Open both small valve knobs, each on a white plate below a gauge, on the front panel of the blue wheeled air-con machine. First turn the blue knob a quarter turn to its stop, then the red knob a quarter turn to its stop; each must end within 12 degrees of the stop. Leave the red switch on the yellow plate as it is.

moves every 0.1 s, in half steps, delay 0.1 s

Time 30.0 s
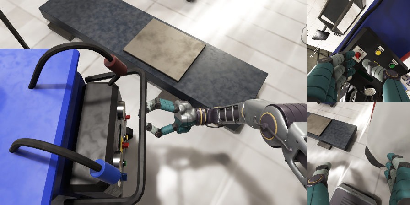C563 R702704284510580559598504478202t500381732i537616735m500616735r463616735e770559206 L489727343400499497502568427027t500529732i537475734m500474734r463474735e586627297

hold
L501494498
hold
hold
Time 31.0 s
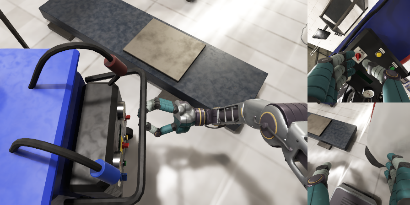C563 R702704284510580559598504478202t500381732i537616735m500616735r463616735e770559206 L488727344400500498501570429027t500529732i537475734m500474734r463474735e585626297

L456492496
L452492498503502500500
L456494496
L466494497
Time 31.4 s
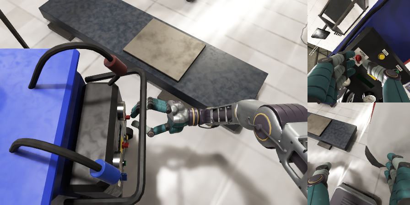C563 R702704284510580559598504478202t500381732i537616735m500616735r463616735e770559206 L479726343400499498501571429027t500529732i537475734m500474734r463474735e581627296

L479496500
L486496498
L494496498
hold
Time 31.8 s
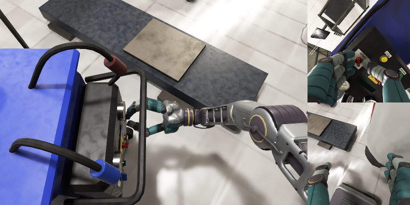C563 R702704284510580559598504478202t500381732i537616735m500616735r463616735e771559206 L475726343400500498501571429027t500529732i537475734m500474734r463474735e578627295

hold
Lt500498500i500502500m500502500r500503500
Lt500496500i500504500m500504500r500505500
Lr500505500
Lt500496500i500504500m500504500r500505500
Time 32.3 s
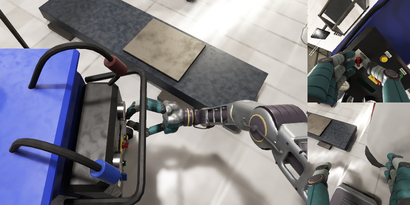C563 R702704284510580559598504478202t500381732i537616735m500616735r463616735e770559206 L475726343400500499501571429024t500527732i537476734m500475734r463476735e578627296

Lt500496500i500504500m500504500r500505500
Lt500496500i500504500m500504500r500505500
Lt500496500i500504500m500504500r500505500
Lt500496500i500504500m500504500r500505500
